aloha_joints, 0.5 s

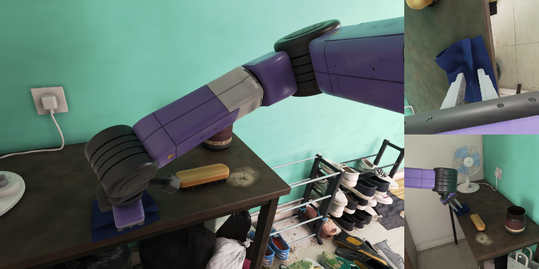R joints 67 83 -115 119 -139 79 17, 789 -178 24, 36 -34 -87, -64 59 -50, 26. Torso joints 362. Camera 496 119 443, 33 -81 -48, -92 -40 4
[1.167, 1.449, -2.011, 2.074, -2.424, 1.384, 0.298, 0.24, 0.362]

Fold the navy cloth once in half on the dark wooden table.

[1.173, 1.473, -1.992, 2.070, -2.363, 1.359, 0.245, 0.24, 0.362]
